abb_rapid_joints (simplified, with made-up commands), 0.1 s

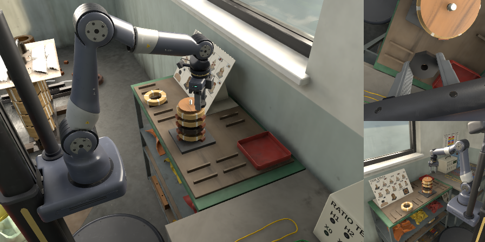R joints 0 25 82 0 73 -136, 500 -2 259, 0 0 -100, 70 72 0, 40. Torso joints 531. Base. Camera 119 -799 881, 28 73 -62, 92 -39 -4
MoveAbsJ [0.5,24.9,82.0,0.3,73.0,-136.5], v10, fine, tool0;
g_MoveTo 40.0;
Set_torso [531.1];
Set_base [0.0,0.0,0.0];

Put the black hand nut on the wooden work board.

MoveAbsJ [3.7,26.3,83.5,0.2,70.3,-124.7], v200, fine, tool0;
g_MoveTo 29.6;
